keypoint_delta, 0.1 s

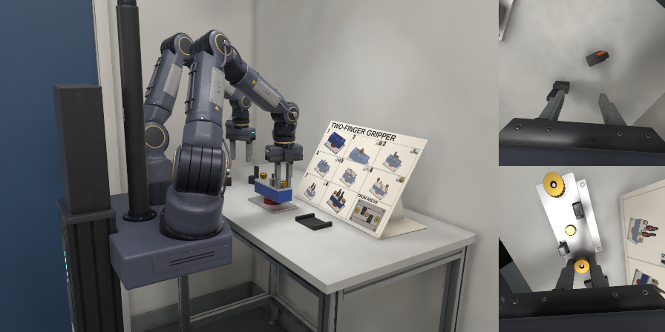R 110 382 1310, 0 100 0, 95 0 32, 24. L -33 374 1625, 0 100 0, -84 0 54, 59. Base. Camera 1326, 0 24 97, 100 0 0

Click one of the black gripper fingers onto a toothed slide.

R500501501522499517477499481 L544504489499500501499500501 B500500500
